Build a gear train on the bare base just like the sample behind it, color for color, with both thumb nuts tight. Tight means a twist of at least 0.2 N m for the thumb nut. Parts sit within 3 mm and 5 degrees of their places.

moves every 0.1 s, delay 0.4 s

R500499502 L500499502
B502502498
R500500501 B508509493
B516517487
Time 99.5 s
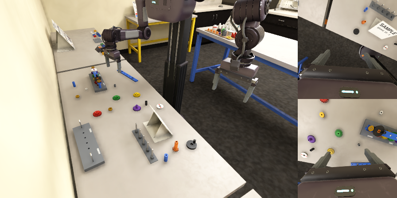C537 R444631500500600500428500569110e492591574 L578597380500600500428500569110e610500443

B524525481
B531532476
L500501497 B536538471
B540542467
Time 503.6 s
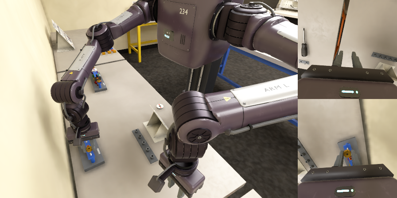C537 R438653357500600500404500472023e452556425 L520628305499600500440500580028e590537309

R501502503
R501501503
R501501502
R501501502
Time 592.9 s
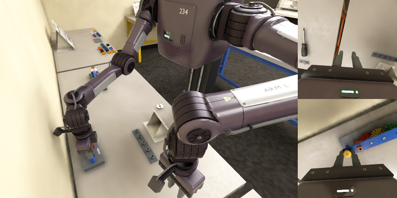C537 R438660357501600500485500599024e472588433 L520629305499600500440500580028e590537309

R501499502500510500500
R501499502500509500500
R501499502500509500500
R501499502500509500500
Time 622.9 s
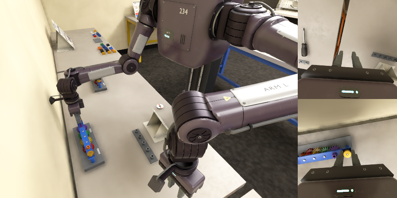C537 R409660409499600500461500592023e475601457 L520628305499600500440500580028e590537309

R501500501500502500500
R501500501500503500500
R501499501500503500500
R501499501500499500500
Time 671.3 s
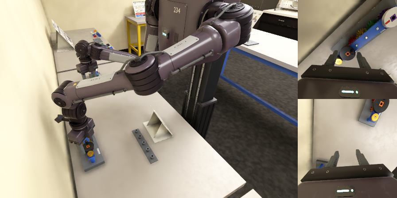C537 R412639471501600499566500575055e499608479 L433657366500600501530499595062e500558350

L532480503500489500500e517489469
L540486503500487500500e520488470
L542489503500486500500e519486474
L542491503500485500500e518485477
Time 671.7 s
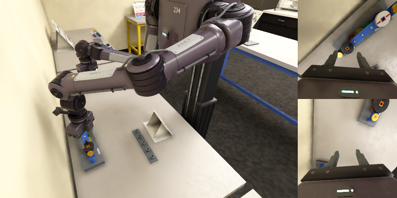C537 R412639471501600499566500575055e499608479 L435646366500600501527500596062e503554341

L540492504501486499500e516484480
L536492504501488499500e513482484
L533494504500489499500e511487488
L527495504500490500500e512495490
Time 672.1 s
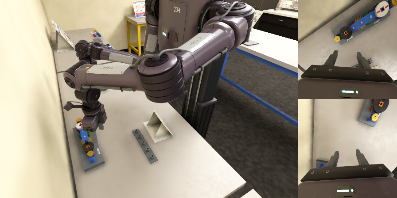C537 R412639471500600499566500575055e499607479 L453640367499600500507500600062e512548327

L523496503500492500500e510499492
L517496502500495500500
L512497501500497499500
L506498501
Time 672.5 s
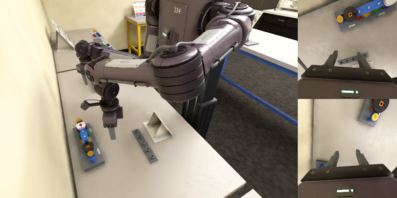C537 R412639471501600500566500575055e499608479 L466637369499600500490500600062e517542322

L503500501500499500500
hold
hold
hold
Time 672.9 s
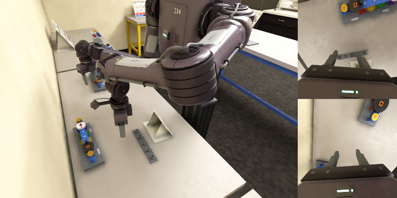C537 R412639471501600500566500575055e499609479 L474635370499600500481500598062e521542319

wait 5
L500500500
hold
hold
hold
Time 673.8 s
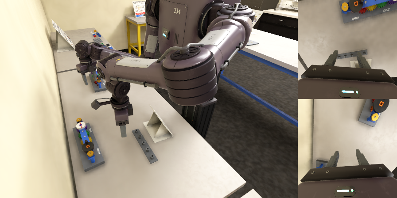C537 R412639471501600500566500575055e499609479 L474636370499600500480500598062e521542319

hold
hold
hold
hold
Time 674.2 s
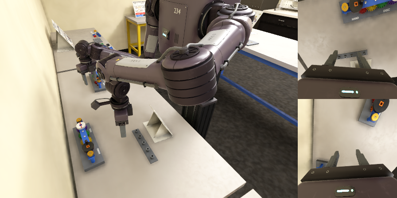C537 R412639471501600500566500575055e499609479 L474636370499600500480500598062e521542319

hold
hold
hold
hold
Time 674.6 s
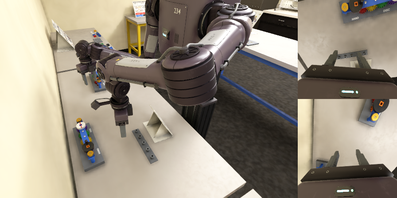C537 R412639471501600500566500575055e499609479 L474636370499600500480500598062e521542319

hold
hold
hold
hold
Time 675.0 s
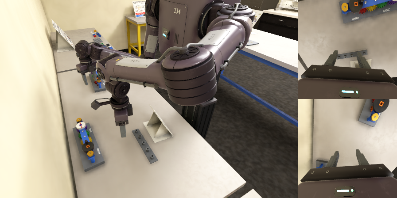C537 R412639471501600500566500575055e499609479 L474636370499600500480500598062e521542319

done
